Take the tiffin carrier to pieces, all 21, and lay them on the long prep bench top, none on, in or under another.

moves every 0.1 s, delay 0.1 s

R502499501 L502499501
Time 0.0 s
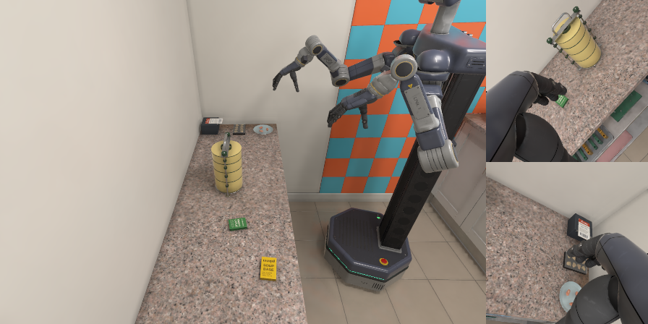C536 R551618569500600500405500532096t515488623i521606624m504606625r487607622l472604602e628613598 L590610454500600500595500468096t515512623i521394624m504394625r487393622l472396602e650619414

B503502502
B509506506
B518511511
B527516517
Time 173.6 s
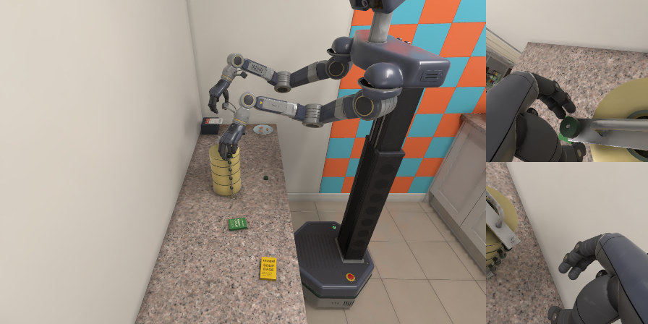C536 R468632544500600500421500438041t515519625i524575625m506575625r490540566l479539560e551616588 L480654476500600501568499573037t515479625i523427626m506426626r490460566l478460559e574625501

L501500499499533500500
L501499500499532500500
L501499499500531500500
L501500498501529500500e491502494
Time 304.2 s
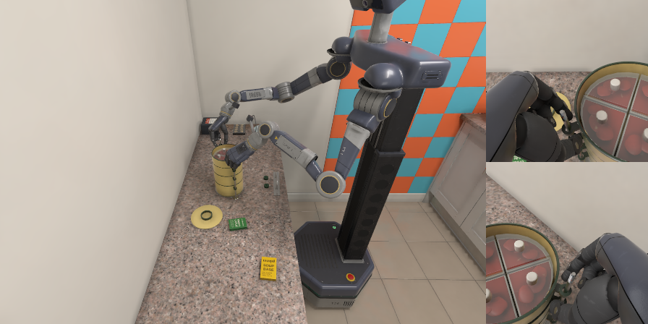C536 R468665513517591461408500460014t516526624i515567626m506544574r490540566l478539559e552627579 L484664475483591538591500541012t515473624i515434626m506457574r490460566l479461559e571646414

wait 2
Rt500505500i500494500 Lt500493500i500506500
hold
Rt499505500i500494500 Lt500493500i500506500
Rt499504500i500494500 Lt500494500i501507500
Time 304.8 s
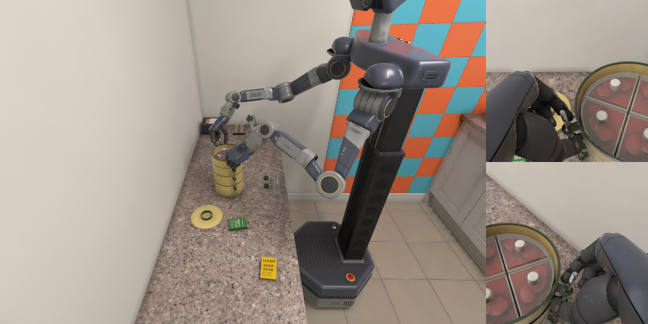C536 R468665513517591461408500460008t516530624i516563626m506544574r490540566l478539559e552627579 L484664475483591538591500541006t515468625i516438626m506457574r490460566l478461559e571646414

Rt500504500i501494500 Lt500495500i501506500
Rt500504500i501493500 Lt500499500
Rt500505500i500499499 Lt500494498i500507498r500500499
Rt500504499i500494498 Lt501488495i502512495m501500497r500500497l500500498
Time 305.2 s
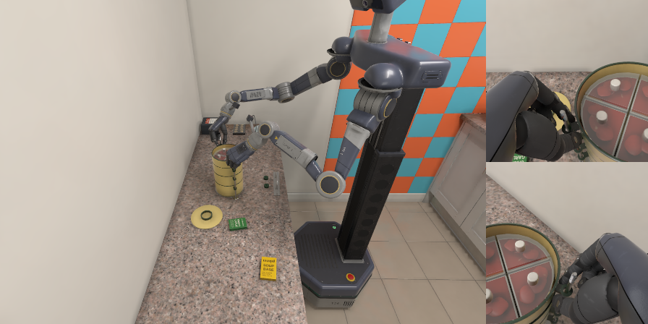C536 R468665513517591461408500460002t515534625i516558627m506544574r490540566l478539559e552627579 L484664475482591538591500541002t515466625i516442627m506457574r490460566l478461559e571646414

Rt501510496i502487495m500500498r500500498l501500498 Lt502483493i503516493l501500497
Rt501515494i503481493m500500497r500500497 Lm500500497r500500497
Rt501516494i503481493m500500497r500500497l501500497 Lt501483494i502516493m500500497r500500497l501499498
Rt501517494m500500497r500500497 Lm500500497r500500497l500500498
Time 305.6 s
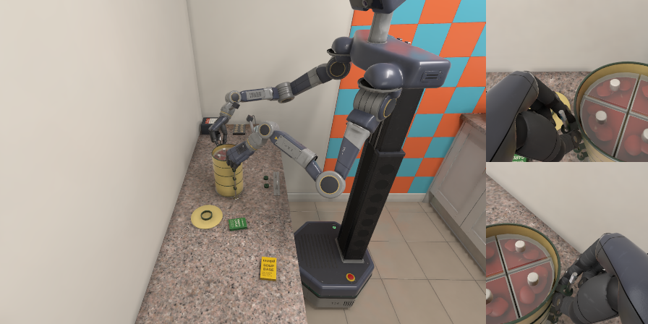C536 R468665512517591461409500460000t516535624i516556626m506544572r490540564l479539558e552627579 L484665475483591538591500541000t516464624i517444625m506457571r490460563l479461556e571646414

Rm500500497r500500497l500500498 Lm500500497r500500497l500500498
Rm500500497r500500497l500500498 Li503515494m500500497r500500497l500500498
Rm500500497r500500497l500501498
R501497502 L502497498m500500497r500499498l500499498
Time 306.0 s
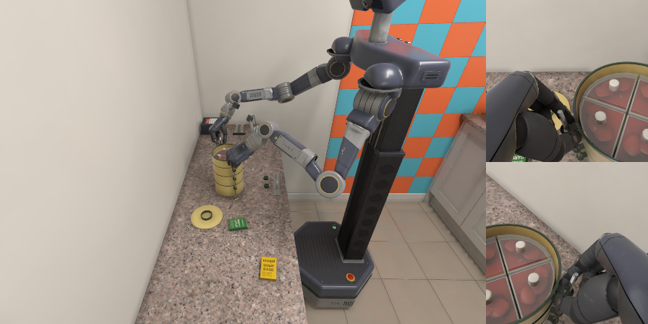C536 R468665512517591461409500460000t516535624i516556626m506544569r490540561l479539555e552627579 L484665475483591538591500541000t516464624i516444625m506456567r490460560l479460554e571646414

R501495502m500500497r500501497l500501498 L501494498
R501492502 L501492498
R501491502m500500497l500501498 L502492499m500499498r500499498l500499499
R501491502 L501491499
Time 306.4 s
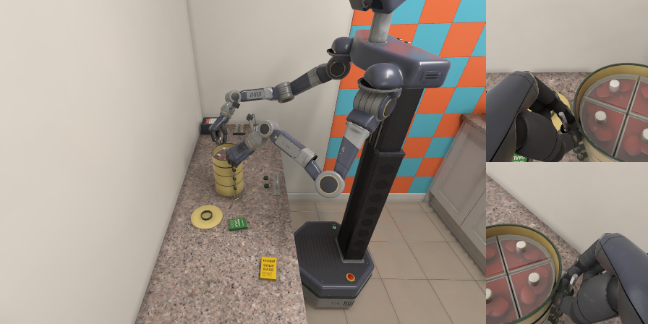C536 R468664512517591461409500459000t516536624i516555626m506544566r490541558l479541553e552627579 L484663475483591538591500541000t516464624i517444625m506456565r490459558l479459552e570645414

R500491502m500501498r500501499l500501499 L501491498
R500491502 L501492498m500499499r499498499l500500499
R500492502 L501493498
R500493502m500500499r499501499 L501494498
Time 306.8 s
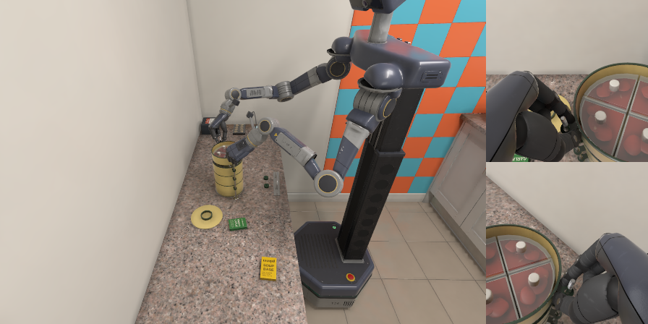C536 R468660512517591461409500459000t516535624i516555626m506545563r490542557l478542551e552626580 L484660475483591538591500541000t516464624i517444625m506455563r490458556l478458551e568644414

hold
hold
hold
R501491502 L501490498
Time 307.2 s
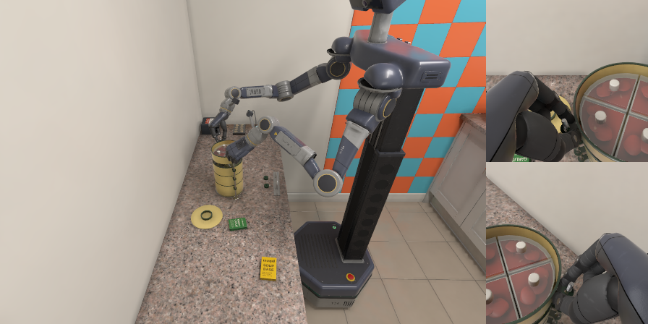C536 R468659512517591461409500459000t516535624i516555626m506545563r490542556l478542551e552625580 L484659475483591538591500541000t516464624i517444625m506455562r490457556l478458551e568644414

R501483503 L502483498
R501480503 L502481498
R501481502e495489503 L502482498e491490495
R500481502 L501482498
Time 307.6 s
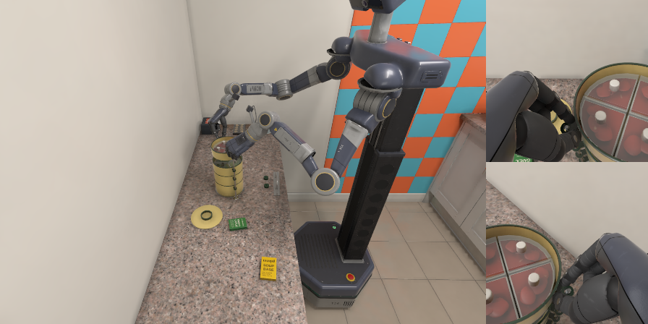C536 R469653512517591461409500459000t516535624i516555626m506545563r490542556l478542551e550622581 L484653475483591538591500541000t516464624i517444625m506455562r490457556l478458551e565641413

R500481502 L501482498
R500482502 L501481498
R501482501 L502481498
R502484498 L504483495
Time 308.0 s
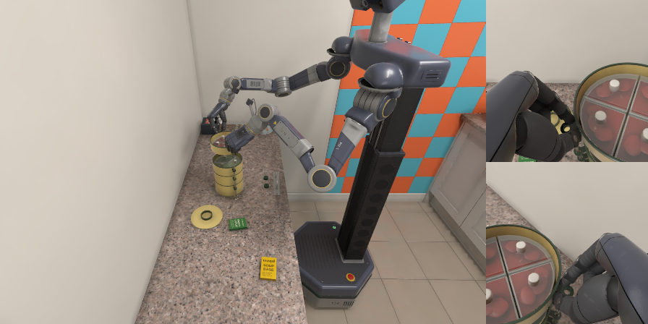C536 R468646512517591461409500459000t516535624i516555626m506545563r490542556l478542551e549619582 L484645475483591538591500541000t516464624i517444625m506455562r490457556l478458551e561638412

R504486493500499500500t499516494r500501500 L508487490
R509491484500498500500 L514492482500498500500
R514496476500497500500 L519496474500496500500e518506488
R516498471500496500500 L521497470500496501500e523508486
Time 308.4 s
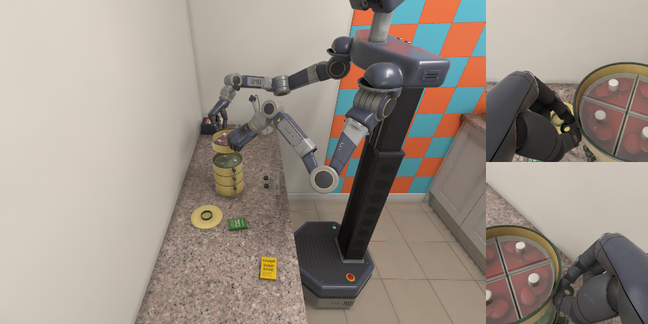C536 R472643505519590462410500457000t516536624i516555626m506545563r490543556l478542551e548619580 L489642469481591538590500544000t517463624i517444625m506455562r490457556l478458551e565639409

R516497470500496501500 L522498469500496500500
R516497469500497501500e494497490 L522498469500496500500
R517498469500497500500 L523499469500496500500
R517498469500496500500 L523499469500496500500
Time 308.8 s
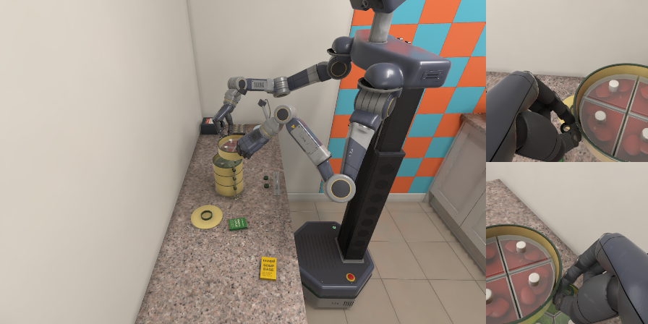C536 R478642492520591463412500452000t516536624i516555626m506545563r490543556l478542551e546619577 L497642457479590537588500548000t516463624i517444625m506455562r490457556l478458551e574643406

R516499469500496500500 L523498468499496500500
R516498469500497500500 L522498468499497499500e527507495
R516498469500497500500 L522498469500497499500e527506497
R516498470500496501500 L522498469500496500500e528507501
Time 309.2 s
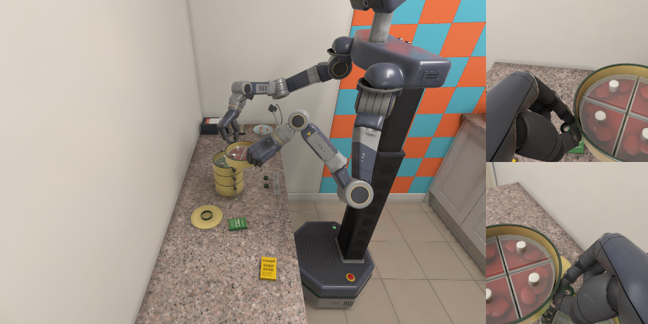C536 R485642478523591464415500447000t516536624i516555626m506545563r490543556l478542551e544619570 L506642444477590536585500553000t516463624i517444625m506455562r490457556l478458551e588647405

R516499470500496501500 L522499470499496500500e528507504
R516500470500497500500 L522500471499496500500e527508508
R515501470500497500500 L523502471500496500500e527509512
R514505471500496500500 L523506472500496500500e528510519
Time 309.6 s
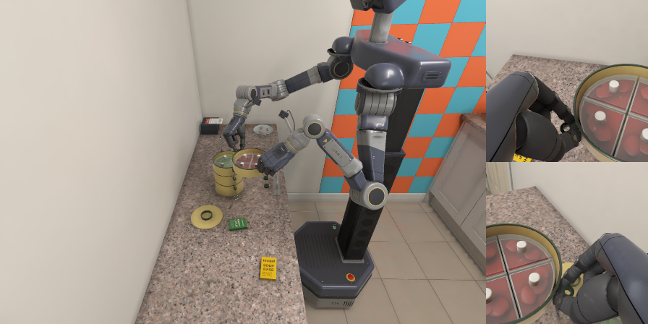C536 R492643464524591466418500442000t516536624i516555626m506545563r490543556l478542551e541618563 L515642431475590535582500558000t516463624i517444625m506455562r490457556l478458551e601651408

R513509473500497500500 L522510473499496500500e524514534
R513513475499497501500 L520515475499497500500e515518555
R513518477499497501500 L519520478500497499500e503518571
R511523481500498500500 L517524480499497499500e492511577
